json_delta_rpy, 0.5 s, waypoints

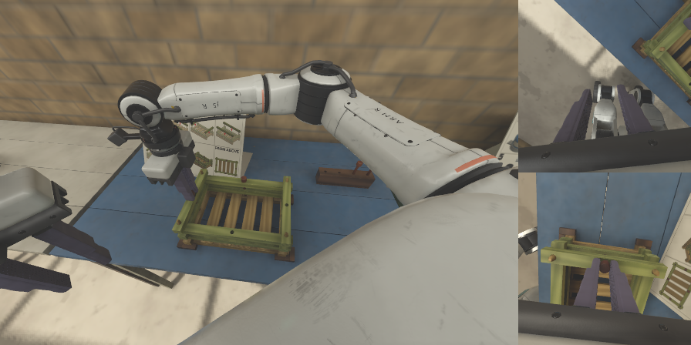R 476 -4 933, 0 -1 -100, 82 -58 0, 16. L 327 168 1038, 0 -1 -100, 26 -97 1, 42. Base. Camera 138 -38 1333, 59 -32 -75, -48 -88 0

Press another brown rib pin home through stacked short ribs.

{"right": {"position": {"x": 0.1, "y": 0.1, "z": -9.6}, "rotation": {"roll": 0.0, "pitch": 0.1, "yaw": 0.0}, "grip": 0.00}, "left": {"position": {"x": 0.5, "y": 0.1, "z": -0.2}}}
